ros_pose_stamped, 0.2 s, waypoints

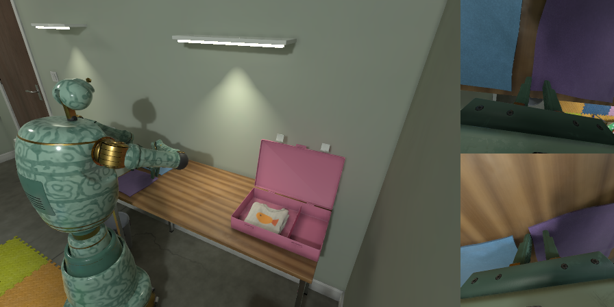R 456 -37 22, -9 22 -97, -99 4 10, 23. L 461 144 22, -10 -22 -97, -99 3 10, 24. Base. Camera -485 -1071 877, 78 42 -47, 48 -88 1
right_pose: {position: {x: 0.4557, y: -0.0373, z: 0.0220}, orientation: {x: -0.685, y: 0.719, z: 0.111, w: 0.045}}
right_gripper: {position: 0.0235}
left_pose: {position: {x: 0.4609, y: 0.1440, z: 0.0223}, orientation: {x: 0.694, y: -0.710, z: 0.042, w: 0.114}}
left_gripper: {position: 0.0239}
base: {forward: 0.0000, left: 0.0000, turn_left: 0.000}

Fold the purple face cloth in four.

right_pose: {position: {x: 0.4560, y: -0.0372, z: 0.0125}, orientation: {x: -0.685, y: 0.719, z: 0.110, w: 0.046}}
left_pose: {position: {x: 0.4602, y: 0.1440, z: 0.0128}, orientation: {x: 0.691, y: -0.713, z: 0.045, w: 0.112}}
base: {forward: 0.0000, left: 0.0001, turn_left: 0.000}
